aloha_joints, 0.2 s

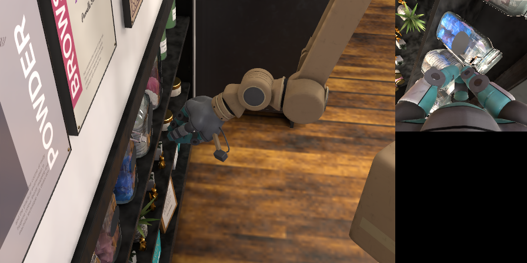R joints -38 53 166 12 40 -15, 513 417 49, 52 58 -63, 42 46 78, 5, tips 0 -15 120, 9 5 120, -12 7 121. Torso joints 155. Camera -197 921 849, 58 -46 -67, -62 -79 1
[-0.666, 0.920, 2.898, 0.207, 0.695, -0.266, 0.04, 0.000, -0.015, 0.120, 0.009, 0.005, 0.120, -0.012, 0.007, 0.121, 0.155]

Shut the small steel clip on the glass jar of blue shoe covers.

[-0.662, 1.017, 2.898, 0.210, 0.702, -0.271, 0.04, 0.000, -0.015, 0.120, 0.013, 0.007, 0.121, -0.011, 0.006, 0.121, 0.155]
